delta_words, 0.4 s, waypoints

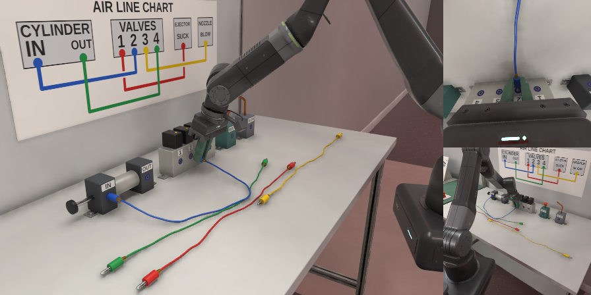R -57 374 984, -28 94 18, -54 0 -84, 14. Camera 419, 0 33 94, 100 0 0

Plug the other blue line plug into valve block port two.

R left 14 up 3 away 9 tipleft 1 close 13
